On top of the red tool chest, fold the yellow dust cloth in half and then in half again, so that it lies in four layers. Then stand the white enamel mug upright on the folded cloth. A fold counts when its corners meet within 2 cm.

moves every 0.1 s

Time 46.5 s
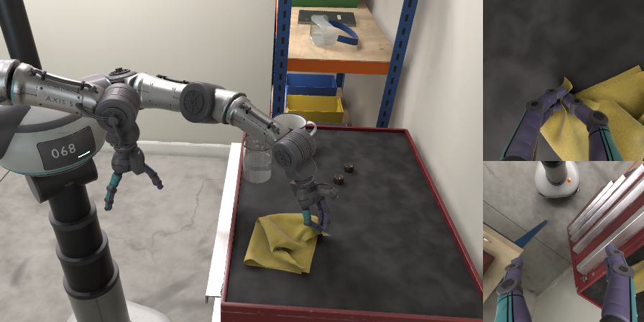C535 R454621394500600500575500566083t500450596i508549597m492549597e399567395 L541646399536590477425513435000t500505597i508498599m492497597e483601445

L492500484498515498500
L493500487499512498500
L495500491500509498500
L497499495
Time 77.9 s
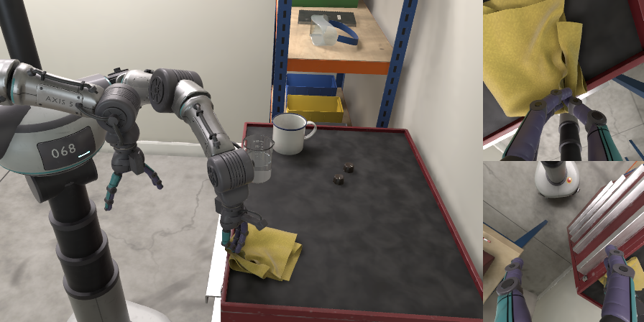C535 R454621394500600500576500566083t500450596i508549597m492549597e399567395 L500645386505600497435501424000t500504597i508503597m492497598e470589434

L500503499
Lt500494497i500500499m500504498
Lt500503498i500490500m500496499
Lt500509499i500485500m500491499
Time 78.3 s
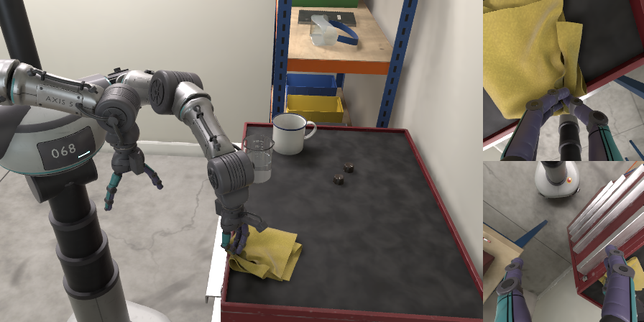C535 R454621394500600500576500566083t500450596i508549597m492549597e399567395 L500646386505600497435501424000t500506596i508499596m492495597e470590434

Lt500510499i500486500m500490499
hold
Lt500503500
hold
hold
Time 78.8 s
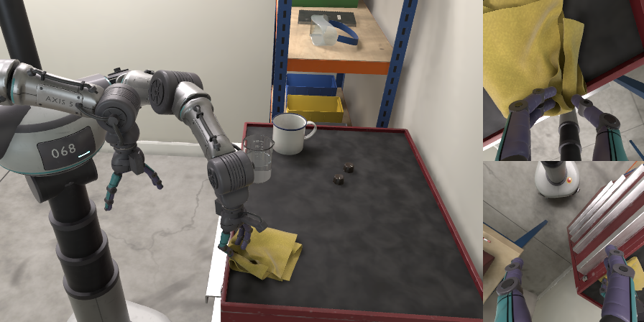C535 R454621394500600500575500566083t500450596i508549597m492549597e399567395 L500646386505600497435501424016t500514596i508487596m492486597e470590434

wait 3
L500496500t500501500i500499500
L500491499t500502500i500498500m500498500
L502487497498499500500
L505487494495498500500m500499500
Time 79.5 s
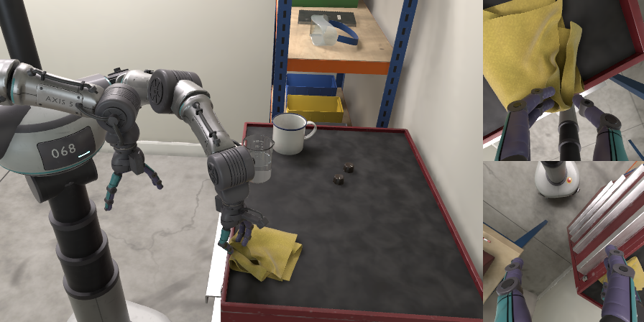C535 R454621394500600500576500566083t500450596i508549597m492549597e399567395 L500643385505600496435500424019t500516596i508485597m492485597e470590434

L510492490491496500500
L513497487487494500500
L515499485486493499500
L514500484486494499500
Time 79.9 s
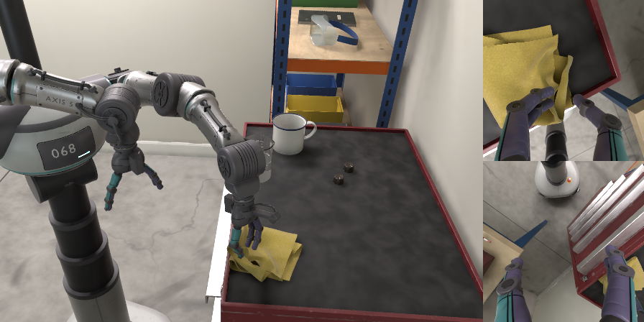C535 R454621394500600500575500566083t500450596i508549597m492549597e399567395 L505641380506598480442488420020t500516596i508485597m492485597e472592434

L511501487488495500500
L508500491491496500500
L505500495495498500500
hold
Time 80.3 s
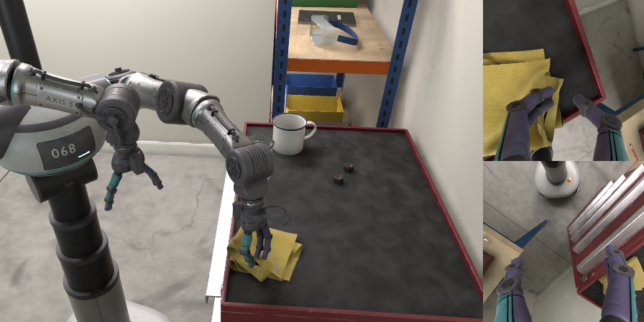C535 R454621394500600500576500566083t500450596i508549597m492549597e399567395 L509641375508594468446477419020t500516596i508485597m492485597e473596434

hold
hold
L499500500502502498500
L499501500504504495500
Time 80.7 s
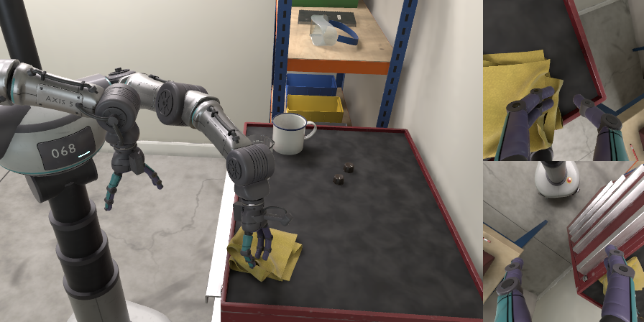C535 R454621394500600500576500566083t500450596i508549597m492549597e399567395 L509641375508594468445478420020t500516596i508485597m492485597e473597434

L499503500505506493500
L499504499507508491500
L499505499508509491500
L499506499507508491500
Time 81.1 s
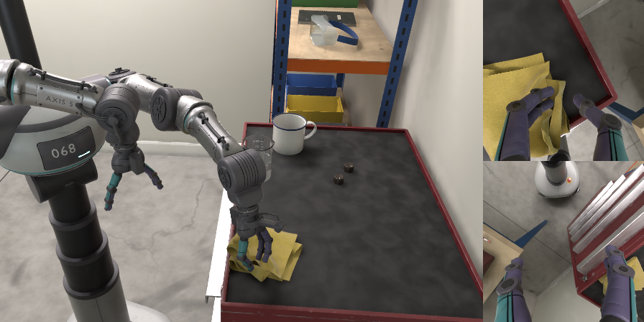C535 R454621394500600500576500566083t500450596i508549597m492549597e399567395 L509643375517596476434493425020t500516596i508485597m492485597e470598431

L499507500504505494500
L499508500502503497500
L500508500
L500506500
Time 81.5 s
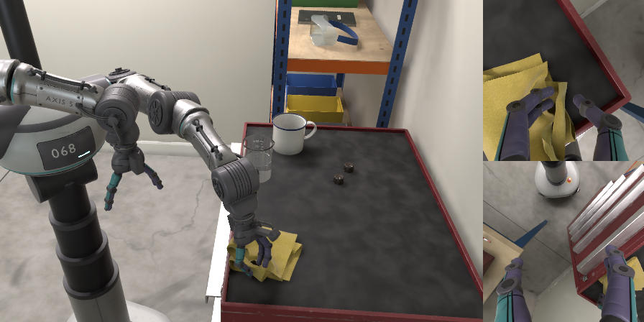C535 R454621394500600500575500566083t500450596i508549597m492549597e399567395 L509646375521595479430500428020t500516596i508485597m492485597e469599430

hold
L500501501
hold
hold
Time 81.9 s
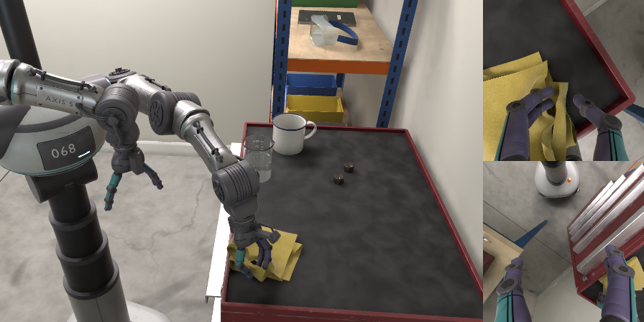C535 R454621394500600500576500566083t500450596i508549597m492549597e399567395 L509647375521595479430500428020t500516596i508485597m492485597e470599430

L499499499t500498500i500501500m500501500
L498500499t500495500i500504500m500505500
L498500499t500495500
L499500499t500495500i500504500m500505500
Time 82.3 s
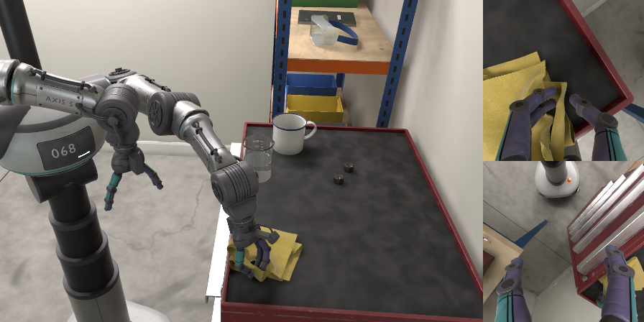C535 R454621394500600500576500566083t500450596i508549597m492549597e399567395 L508647374521595479430500428012t500512596i508488597m492489597e469599430

L499500498t500495500i500505500m500505500
L498500498t500495500m500505500
Lt500495500i500505500m500505500
L498500499t500495500i500505500m500505500
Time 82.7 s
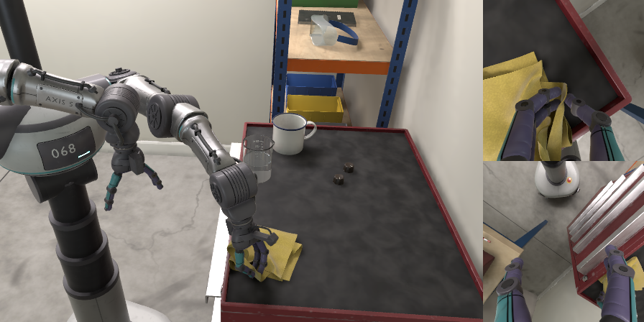C535 R454621394500600500575500566083t500450596i508549597m492549597e399567395 L508647374521595479430500428001t500506596i508493597m492494597e469600429

Lt500495500i500505500m500505500
L499500499t500495500i500505500m500505500
Lt500494500i500505500m500506500
Li500506499m500507499
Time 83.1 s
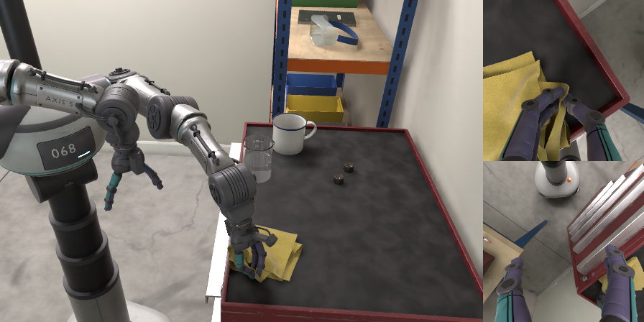C535 R454621394500600500575500566083t500450596i508549597m492549597e399567395 L507648373521595479430500428000t500504598i508496598m492496599e469601429

Lt500496498m500506498
Lt500491495i500507497m500508496
Lt500488494i500509496m500510495
Li500509496
L499499500
L498500499501499498500
L497501497501499496500
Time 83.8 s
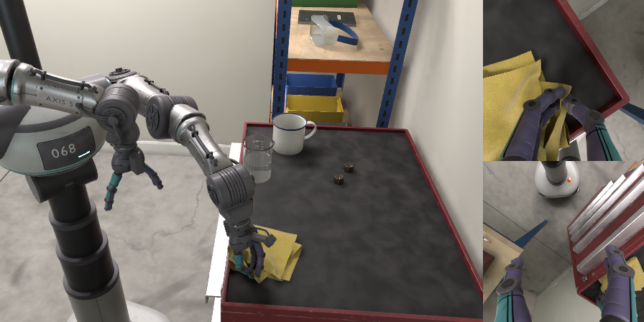C535 R454621394500600500576500566083t500450596i508549597m492549597e399567395 L507648373523595480431502428000t500503598i508496598m492497598e468601429

L496501496501498495500
L495501495501498494500
L495501495501498494500
L496501496502499495500
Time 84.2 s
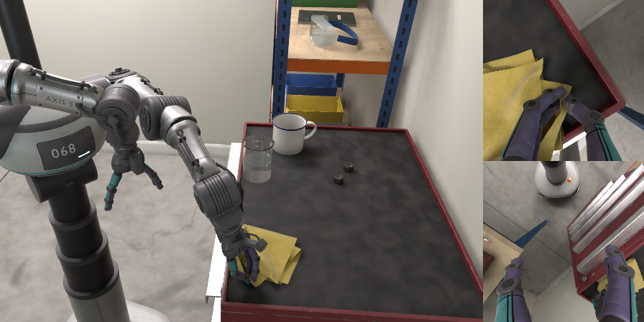C535 R454621394500600500576500566083t500450596i508549597m492549597e399567395 L505648371532593482433508426000t500503598i508496598m492497598e465600427

hold
hold
hold
L500496501499500501500
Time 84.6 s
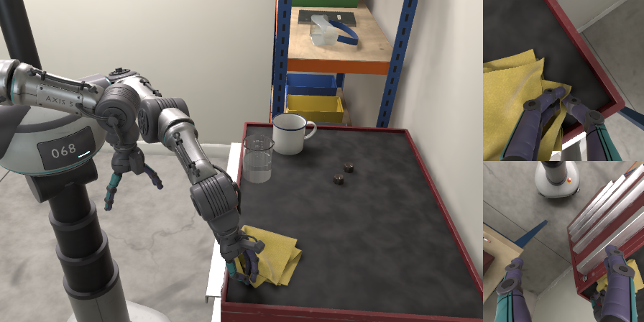C535 R454621394500600500575500566083t500450596i508549597m492549597e399567395 L505648371533593483433510426000t500503598i508496598m492497598e464601426

L500492502499500502500
L502488504500500503500
L503486505499500503500
L505485506498498503500
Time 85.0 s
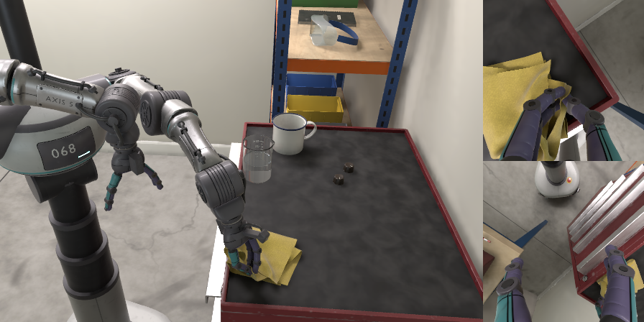C535 R454621394500600500576500566083t500450596i508549597m492549597e399567395 L506643372529594481433506426000t500503598i508496598m492497598e466597428

L508486507498497502500
L511490505496495501500
L514495504495493499500
L514501502495493497500
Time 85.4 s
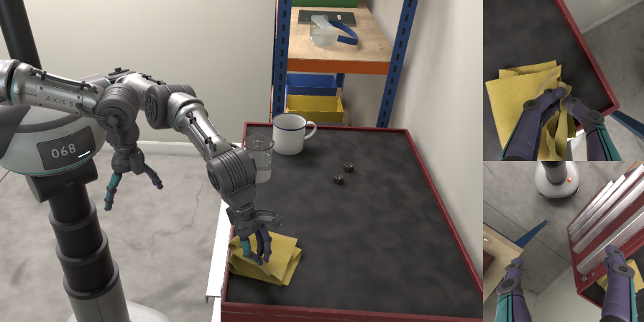C535 R454621394500600500575500566083t500450596i508549597m492549597e399567395 L511640374530593479440501420000t500503598i508496598m492497598e468595430

L512506500496493496500
L508508500497495497500
L505507500498497498500
L503504500498498498500
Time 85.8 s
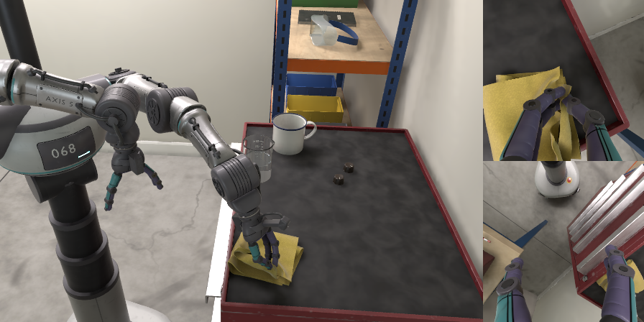C535 R454621394500600500576500566083t500450596i508549597m492549597e399567395 L515643374535591477445500416000t500503598i508496598m492497598e469597430

hold
L500499500500500500500
hold
L499500500
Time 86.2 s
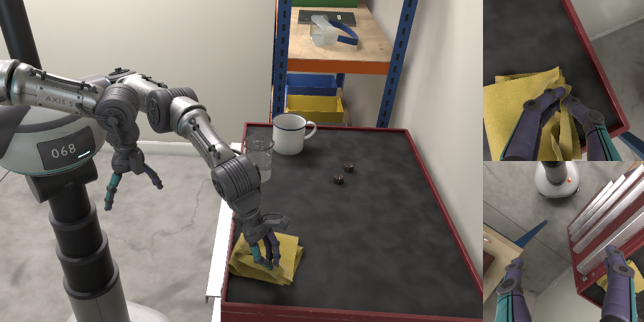C535 R454621394500600500576500566083t500450596i508549597m492549597e399567395 L515643374536590476446500416000t500503598i508496598m492497598e469597430

hold
hold
L503500501500499499500
L505501501499498498500
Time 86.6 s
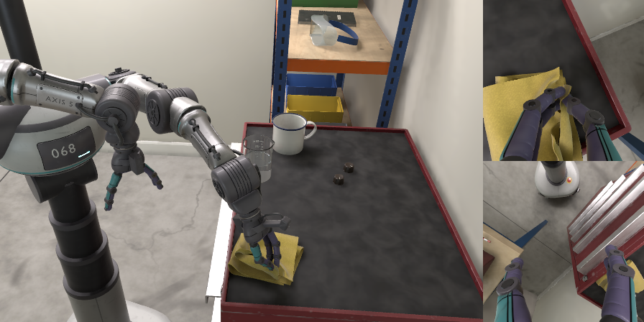C535 R454621394500600500576500566083t500450596i508549597m492549597e399567395 L516643374537590477446500416000t500503598i508496598m492497598e469597430

L507503501498497497500
L507504501498496497500
L505507500498497497500
L502508499
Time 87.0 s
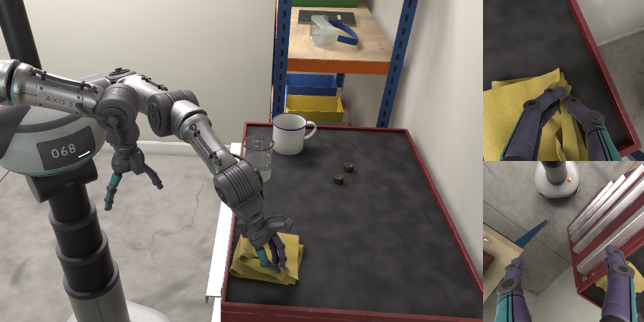C535 R454621394500600500576500566083t500450596i508549597m492549597e399567395 L518646374542588476450500413000t500503598i508496598m492497598e469599430

L500508499
L500506499500500499500
L500503499
hold
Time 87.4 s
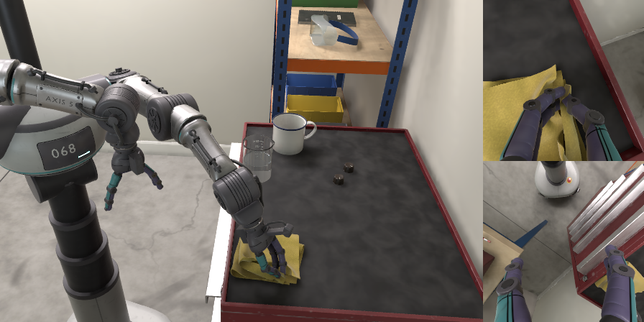C535 R454621394500600500576500566083t500450596i508549597m492549597e399567395 L518648374543587476450500413000t500503598i508496598m492497598e469601429

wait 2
Lt500494496i500505497m500505497
Lt500503498i500497498m500497498
Lt500509499i500492499m500491499
Lt500510499i500491499m500490499
Li500493500
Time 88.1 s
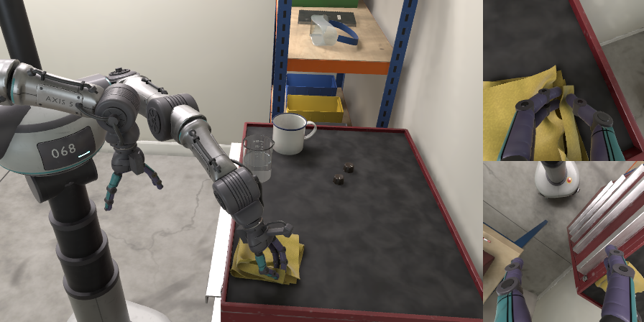C535 R454621394500600500575500566083t500450596i508549597m492549597e399567395 L518648374543587476450500413007t500510596i508491597m492491597e469601429

Lm500497500
Lt500501500i500499500
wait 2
L500498500
L500497500t500498500i500501500m500502500
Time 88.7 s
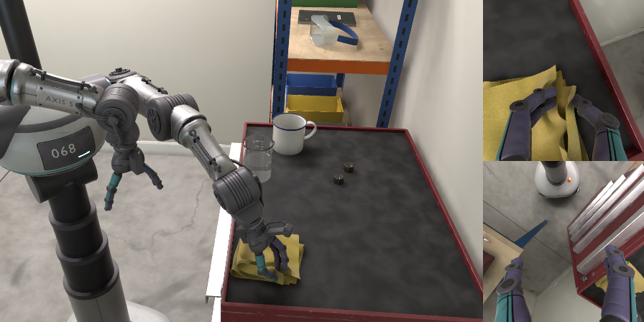C535 R454621394500600500575500566083t500450596i508549597m492549597e399567395 L518647374543587476450500413014t500513596i508488596m492488597e469601429

L499498499t500495500i500504500m500505500
L498499497m500505500
Lt500495500i500504500m500505500
Lt500495500i500504500m500505500
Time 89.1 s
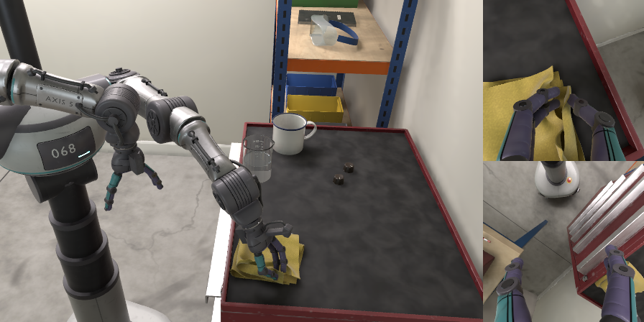C535 R454621394500600500576500566083t500450596i508549597m492549597e399567395 L518647373543587476450500413005t500508596i508491597m492493597e468602429

Lt500495500i500504500m500505500
Lt500495500i500505500m500506500
L499499500t500495500i500505500m500506500
Lt500494500i500505500m500507499
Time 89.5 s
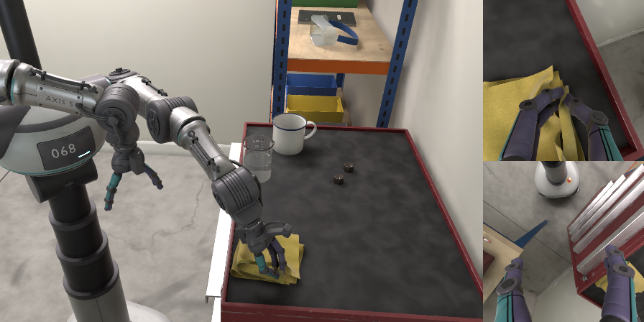C535 R454621394500600500576500566083t500450596i508549597m492549597e399567395 L518647373543587476450500413000t500504597i508495597m492496598e468602429

Li500506500
Lt500497498i500507499
L500497501t500492496i500506497m500508496
L499493501t500487494i500509496m500511495
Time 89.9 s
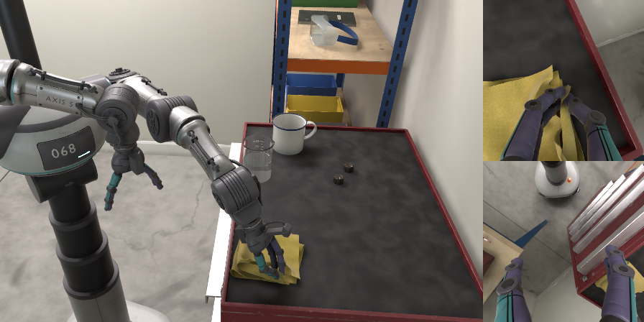C535 R454621394500600500575500566083t500450596i508549597m492549597e399567395 L518646373543587476450500413000t500505598i508497598m492498598e468601429

L499487501i500508496
L499483502
L501482503500498500500
L504483504499497500500
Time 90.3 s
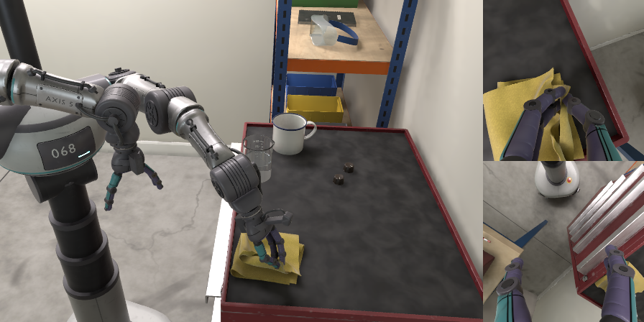C535 R454621394500600500576500566083t500450596i508549597m492549597e399567395 L518640374543587476451500413000t500503598i508497598m492498598e468597430

L507487506497495500500
L510493508496492501500
L511497508497492501500
L509499507497494501500
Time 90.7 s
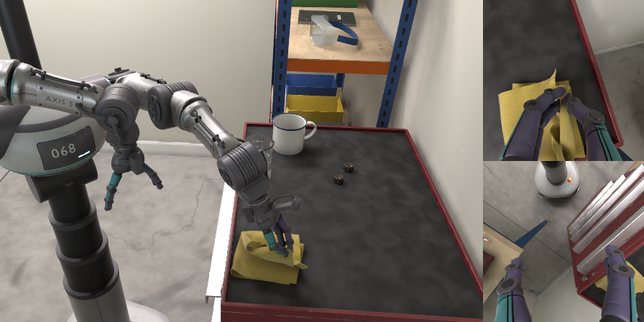C535 R454621394500600500576500566083t500450596i508549597m492549597e399567395 L522637377544587477460496409000t500503598i508497598m492498598e469595431

L505499504
L502499502
hold
hold
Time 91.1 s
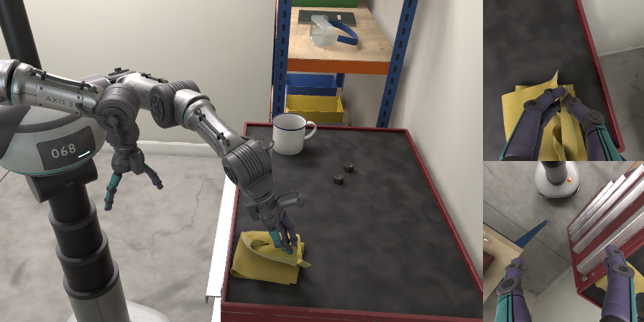C535 R454621394500600500576500566083t500450596i508549597m492549597e399567395 L523636378544586476462494408000t500503598i508497598m492498598e470595432

L501501502500499501500
L501502505501498502500
L502504507501498503500
L503506508501498503500
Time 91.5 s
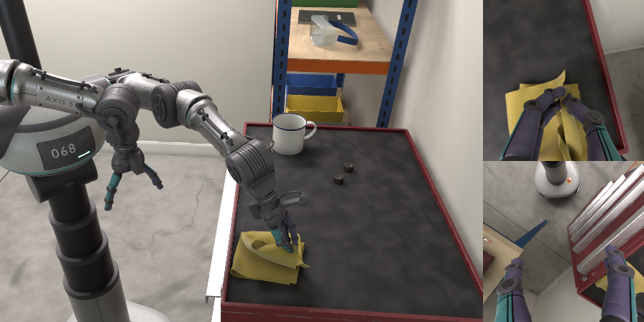C535 R454621394500600500575500566083t500450596i508549597m492549597e399567395 L524638380542588478465494407000t500503598i508497598m492498598e471595432

L502509503500498501500
L500511498499499498500
L499511495499500497500
L499510494499500497500
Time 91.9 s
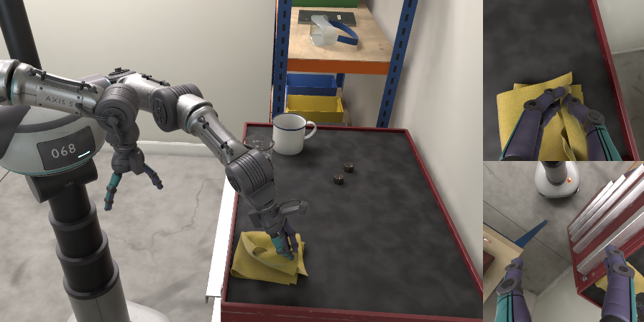C535 R454621394500600500576500566083t500450596i508549597m492549597e399567395 L524642379544587478466494406000t500503598i508497598m492498598e471597432

L499508494499500497500
L499506496
L500503498500500499500
L500501500
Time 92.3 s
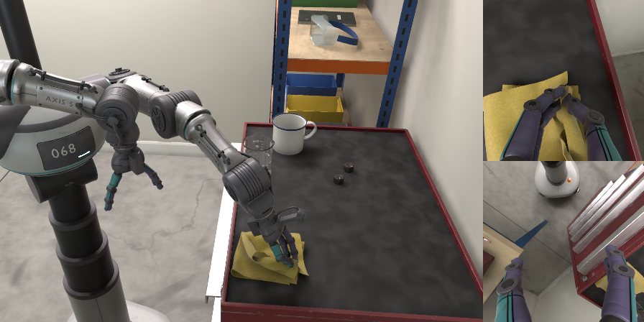C535 R454621394500600500575500566083t500450596i508549597m492549597e399567395 L524645377546586477466494406000t500503598i508497598m492498598e470600431

hold
hold
hold
L500496501500500501500
